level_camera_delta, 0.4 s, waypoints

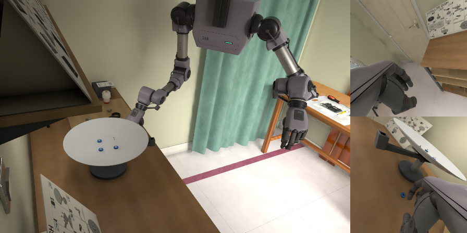R -138 803 1161, 1 100 1, -54 1 -84, 18, tips 15 24 109, 23 69 110, 5 43 74, -11 40 66, -27 38 59. L 464 550 812, 0 100 0, 23 0 97, 23, tips 15 -28 124, 22 -66 125, 5 -65 125, -11 -40 66, -27 -38 60. Base. Camera 857, 4 50 86, 100 -9 0

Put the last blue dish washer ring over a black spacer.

R473537442500500500500t500500500i500500500m500500500l500500500 L500500500500500500501t500500500i500500500m500500500r500500500l500500500 B500500500
